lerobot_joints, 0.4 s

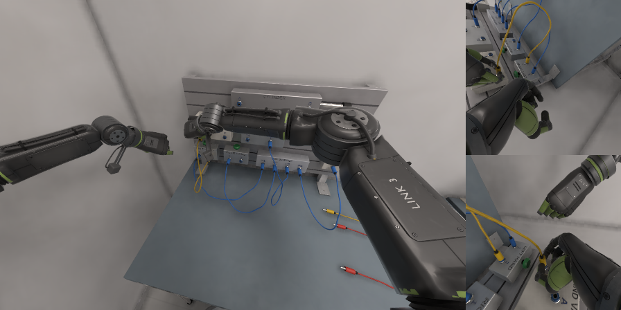R joints 101 1 -103 69 67 -40 -14, 635 127 1096, 71 -16 -69, 14 99 -8, 3, tips 19 33 107, 19 57 108, 7 45 62, -10 43 56, -22 42 51. L joints 98 59 -101 95 85 -44 -66, 603 303 1049, 67 33 -66, -13 93 34, 11, tips 17 -29 107, 18 -65 108, 7 -44 74, -10 -40 66, -22 -39 59. Torso joints 467. Base. Head 0 40. Camera 106 2 1446, 76 0 -64, 0 -100 0
{"right_j1.pos": 101.3, "right_j2.pos": 0.9, "right_j3.pos": -103.0, "right_j4.pos": 68.5, "right_j5.pos": 66.9, "right_j6.pos": -39.6, "right_j7.pos": -14.1, "right_grip.pos": 3, "right_thumb_x.pos": 19.4, "right_thumb_y.pos": 33.2, "right_thumb_z.pos": 106.6, "right_index_x.pos": 19.1, "right_index_y.pos": 56.9, "right_index_z.pos": 107.8, "right_middle_x.pos": 6.6, "right_middle_y.pos": 45.0, "right_middle_z.pos": 62.3, "right_ring_x.pos": -9.9, "right_ring_y.pos": 43.1, "right_ring_z.pos": 56.0, "right_little_x.pos": -22.3, "right_little_y.pos": 41.8, "right_little_z.pos": 51.2, "left_j1.pos": 98.1, "left_j2.pos": 59.1, "left_j3.pos": -101.1, "left_j4.pos": 94.5, "left_j5.pos": 84.8, "left_j6.pos": -43.6, "left_j7.pos": -65.8, "left_grip.pos": 11, "left_thumb_x.pos": 17.2, "left_thumb_y.pos": -28.6, "left_thumb_z.pos": 106.5, "left_index_x.pos": 17.8, "left_index_y.pos": -65.3, "left_index_z.pos": 107.6, "left_middle_x.pos": 6.6, "left_middle_y.pos": -43.8, "left_middle_z.pos": 74.1, "left_ring_x.pos": -9.7, "left_ring_y.pos": -40.2, "left_ring_z.pos": 65.9, "left_little_x.pos": -21.6, "left_little_y.pos": -38.9, "left_little_z.pos": 59.0, "t1.pos": 467.1, "forward.pos": 0.0, "left.pos": 0.0, "turn_left.pos": 0.0, "pan.pos": 0.0, "tilt.pos": 40.1}

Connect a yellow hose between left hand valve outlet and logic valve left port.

{"right_j1.pos": 100.6, "right_j2.pos": 0.5, "right_j3.pos": -102.8, "right_j4.pos": 65.8, "right_j5.pos": 68.4, "right_j6.pos": -38.9, "right_j7.pos": -17.0, "right_grip.pos": 0, "right_thumb_x.pos": 19.0, "right_thumb_y.pos": 51.9, "right_thumb_z.pos": 95.5, "right_index_x.pos": 22.3, "right_index_y.pos": 39.7, "right_index_z.pos": 96.0, "right_middle_x.pos": 6.6, "right_middle_y.pos": 45.0, "right_middle_z.pos": 62.2, "right_ring_x.pos": -10.3, "right_ring_y.pos": 43.1, "right_ring_z.pos": 56.0, "right_little_x.pos": -21.9, "right_little_y.pos": 41.8, "right_little_z.pos": 51.4, "left_j1.pos": 98.0, "left_j2.pos": 58.9, "left_j3.pos": -101.1, "left_j4.pos": 94.1, "left_j5.pos": 85.0, "left_j6.pos": -43.5, "left_j7.pos": -66.1, "left_grip.pos": 11, "left_thumb_x.pos": 17.3, "left_thumb_y.pos": -28.5, "left_thumb_z.pos": 106.6, "left_index_x.pos": 17.6, "left_index_y.pos": -65.9, "left_index_z.pos": 107.8, "left_middle_x.pos": 6.6, "left_middle_y.pos": -43.8, "left_middle_z.pos": 74.2, "left_ring_x.pos": -9.7, "left_ring_y.pos": -40.1, "left_ring_z.pos": 65.5, "left_little_x.pos": -21.2, "left_little_y.pos": -38.8, "left_little_z.pos": 58.3, "t1.pos": 467.1, "forward.pos": 0.1, "left.pos": -0.2, "turn_left.pos": 0.0, "pan.pos": 0.0, "tilt.pos": 40.1}
